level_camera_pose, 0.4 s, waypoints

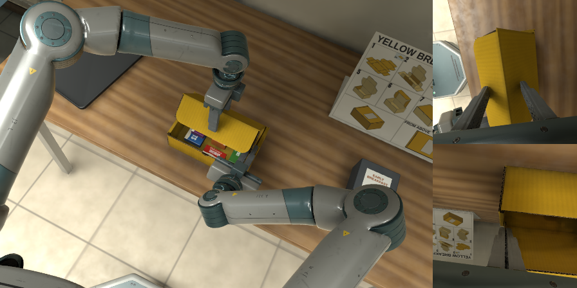R 184 967 470, 43 42 80, -88 -3 48, 2. L 86 889 527, 0 100 -1, 45 0 89, 66. Base. Camera 1861, 8 89 45, 100 -9 0
R546742368543542580412497548002 L521722382500600499545500589066 B500500500

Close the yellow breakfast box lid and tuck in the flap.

R545741365543542580412497548012 L522724382500600500545500589066
